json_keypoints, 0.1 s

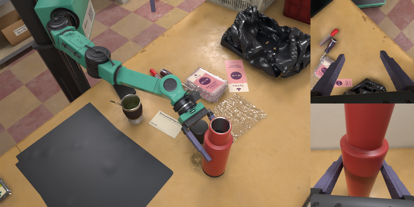R 617 -714 176, 53 -76 -37, -82 -57 0, 73. L 445 -79 269, 0 0 -100, 0 100 0, 80. Camera 517 -1057 856, -9 61 -79, 99 -1 -12
{"right": {"points": [553.3, -622.6, 220.1, 655.3, -687.5, 176.1, 579.1, -740.8, 176.3]}, "left": {"points": [444.9, -78.9, 389.4, 444.5, -28.6, 269.6, 444.7, -128.6, 269.3]}}

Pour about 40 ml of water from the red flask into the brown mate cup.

{"right": {"points": [552.2, -622.4, 224.5, 650.1, -690.6, 181.2, 582.6, -737.8, 181.4]}, "left": {"points": [445.1, -78.7, 389.1, 444.6, -28.4, 269.2, 444.8, -128.4, 269.0]}}
